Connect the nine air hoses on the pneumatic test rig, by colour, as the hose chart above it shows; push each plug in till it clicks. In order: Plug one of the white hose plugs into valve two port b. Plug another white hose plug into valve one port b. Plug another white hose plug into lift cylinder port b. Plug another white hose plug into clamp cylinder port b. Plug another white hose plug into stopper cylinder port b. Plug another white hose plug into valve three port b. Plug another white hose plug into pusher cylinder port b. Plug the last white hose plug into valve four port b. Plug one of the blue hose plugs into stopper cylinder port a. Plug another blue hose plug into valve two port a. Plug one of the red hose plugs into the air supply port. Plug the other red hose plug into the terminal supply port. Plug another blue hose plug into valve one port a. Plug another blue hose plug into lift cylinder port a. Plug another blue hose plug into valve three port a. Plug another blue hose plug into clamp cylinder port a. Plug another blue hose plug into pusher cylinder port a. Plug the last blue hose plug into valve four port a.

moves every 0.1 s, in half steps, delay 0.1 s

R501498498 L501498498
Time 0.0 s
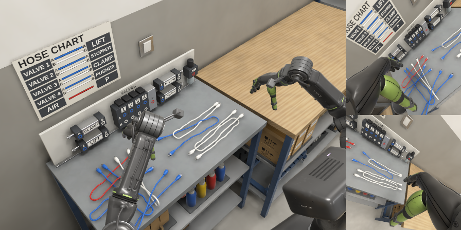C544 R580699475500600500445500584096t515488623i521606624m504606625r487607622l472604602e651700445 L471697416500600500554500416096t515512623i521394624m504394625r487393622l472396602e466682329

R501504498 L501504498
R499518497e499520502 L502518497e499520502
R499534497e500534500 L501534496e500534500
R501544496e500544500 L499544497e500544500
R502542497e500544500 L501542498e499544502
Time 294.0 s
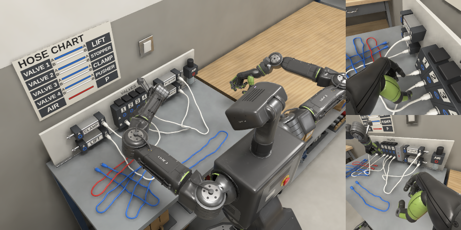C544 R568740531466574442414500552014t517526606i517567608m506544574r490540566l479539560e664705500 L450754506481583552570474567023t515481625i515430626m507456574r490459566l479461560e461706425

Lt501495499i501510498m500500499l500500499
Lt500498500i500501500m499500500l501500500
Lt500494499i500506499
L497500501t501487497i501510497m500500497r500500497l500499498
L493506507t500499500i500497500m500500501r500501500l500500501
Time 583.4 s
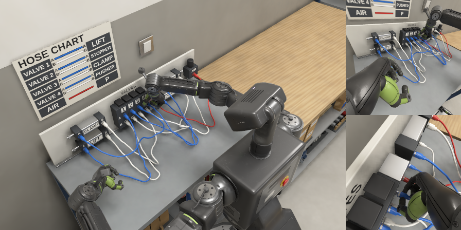C544 R458761533445584495562544565002t518533606i518557608m506545562r490543556l478542551e543718505 L445741412559574533548500412014t517474606i517432608m506457574r490460566l478461560e472714315

R495496504
R492494504
R490492508
R488492511
R485490514
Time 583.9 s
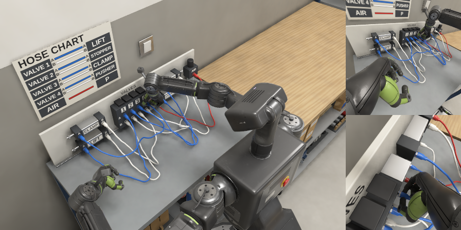C544 R457760534446584495562544564002t517534606i518557608m506545562r490543556l478542551e541717502 L445741412559574533548500412014t517474606i517432608m506457574r490460566l478461560e472715315

R488494511
R493496507
hold
R493496507
hold
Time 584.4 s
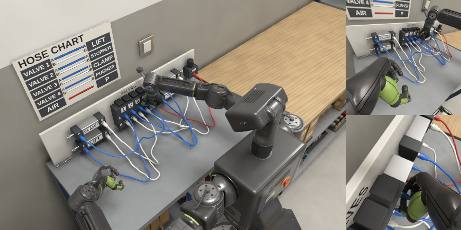C544 R456761534446584495562544564002t515534606i518558608m506545562r490543556l478542551e539717500 L445740412559574533548501412014t517474606i517432608m506457574r490460566l478461560e472715315

hold
R498496503505500503500e511494512 Le500502500
R506496499507504507500
R508496498509504508500
R507498497509504508500
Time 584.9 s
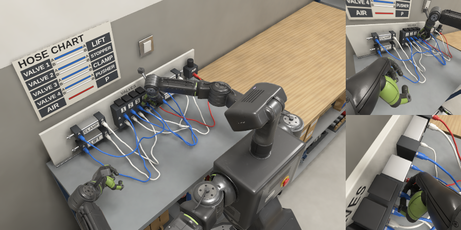C544 R456761534442581501562544565002t517534606i518557608m506545562r490543556l478542551e543717505 L444741413559574533548500412014t517474606i517432608m506457574r490460566l478461560e472715315

R507496497
hold
R506496499t502513492i504484490
Rt502514491i504483489
Rt501511494i503486492
Rt500504498i501495498
Rt500499500i500501500
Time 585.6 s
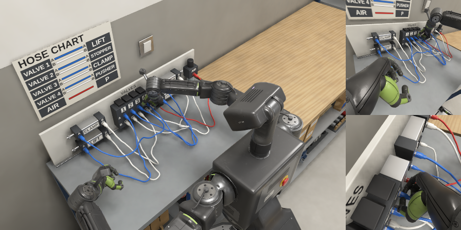C544 R456761534440580503562544565002t517534606i518557609m506545562r490543556l478542551e545718507 L444741412559574533548500412014t517474606i517432608m506457574r490460566l478461560e472715315

Rt500497500i500503499
R504498501t500495500i500504499
Rt500491501i499510499m500499505r500498503l501498502
R503498499t500492501m500499506r500499503l500499503
Rt500498500i499505500m500500506r500498506l500499504
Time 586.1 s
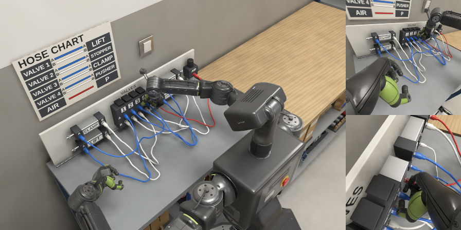C544 R457761534440580503562544565016t517525607i517567608m506544566r490542558l478541553e545718507 L445741412559574533548500412014t517474606i517432608m506457574r490460566l478461560e472715315

Rm500500506r500499503l500499503
Rm500500506l501498504
Rt500501499r500500502l501499504
R507492497l501499503
R513484495m500500501
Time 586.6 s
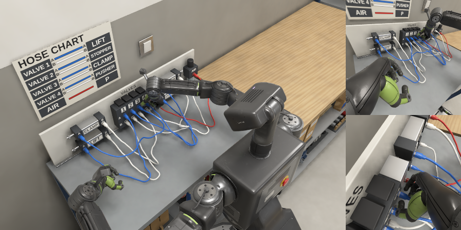C544 R457760534440580503562544565015t517526606i517568608m506544574r490541563l479539559e545717507 L445741412559574533548500412014t517474606i517432608m506457574r490460566l478461560e472715315

R526468491r500500502l500500501
R537452484502498501500
R546432486502492501500r500500502
R554424489503486499500e548462536
R569432494507474500500r500499501
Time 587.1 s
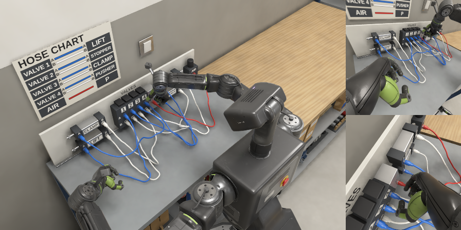C544 R466746531440580501558543569015t517526606i517568608m506544574r490541565l478539560e555712515 L445741412559574533548500412014t517474606i517432608m506457574r490460566l478461560e472715315

R583448499510464500500
R601474504512454501500
R614494503516446501500
R621506503518444502500
R621508503515442503500
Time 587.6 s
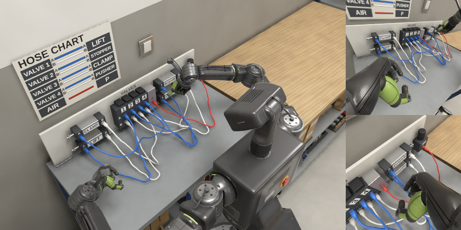C544 R494740531441580487522532592015t517526606i517568608m506544574r490540566l478539560e589713530 L445741413559574533548500412014t517474606i517432608m506457574r490460566l478461560e472715315

R620504502513442506500e669518504
R623500502513442509500
R620498502513444509500
R619498504512444511500
R617496503511444512500
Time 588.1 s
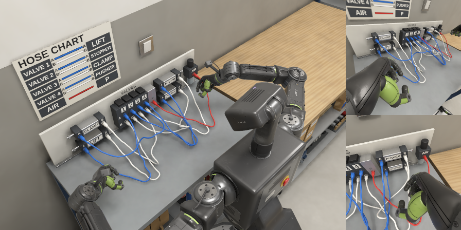C544 R527741531448578467469519593015t517526606i517568608m506544574r490540566l478539560e635717524 L445741412559574533548500412014t517474606i517432608m506457574r490460566l478461560e472715315

R614496503508444513500
R611496504508446513500
R606496505507450515500
R600496503504452515500
R594498504503452514500
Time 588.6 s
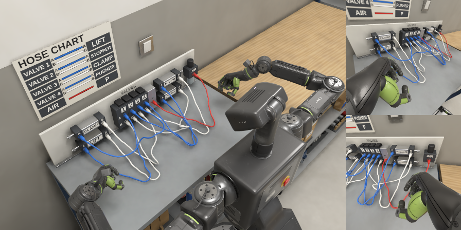C544 R557740531458576449427506568015t517526606i517568608m506544574r490540566l478539560e661714504 L445741412559574533548500412014t517474606i517432608m506457574r490460566l478461560e472715315

R574498505502462511500
R547500503503476507500
R523500501501486503500
hold
hold
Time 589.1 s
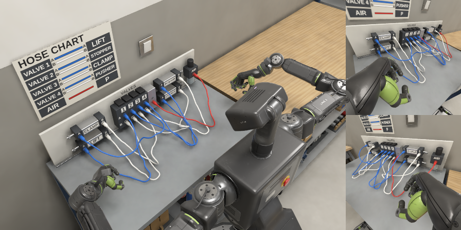C544 R569740531465574443414500552015t517526606i517568608m506544574r490540566l478539560e665714500 L445741412559574533548500412014t517474606i517432608m506457574r490460566l478461560e472715315

hold
hold
hold
R497500501
hold
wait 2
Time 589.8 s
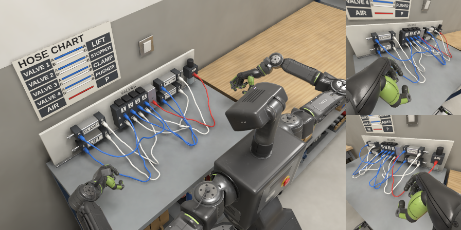C544 R568740531465574443414500552015t517526606i517568608m506544574r490540566l478539560e664714501 L445741412559574533548500412014t517474606i517432608m506457574r490460566l478461560e472715315

hold
hold
hold
hold
hold
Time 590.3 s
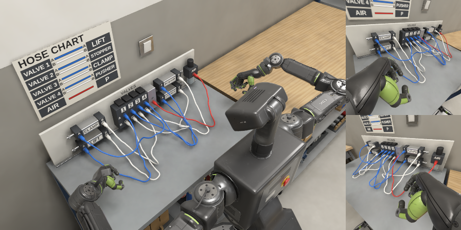C544 R568740531465574443414500552015t517526606i517568608m506544574r490540566l478539560e664714501 L445741412559574533548500412014t517474606i517432608m506457574r490460566l478461560e472715315

hold
hold
hold
hold
hold
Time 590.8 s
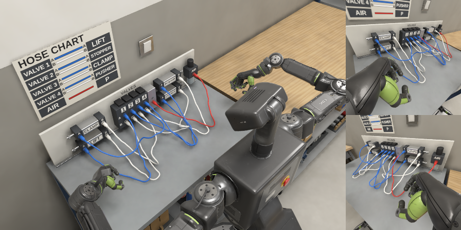C544 R568740531465574443414500552015t517526606i517568608m506544574r490540566l478539560e664714501 L445741412559574533548500412014t517474606i517432608m506457574r490460566l478461560e472715315

done
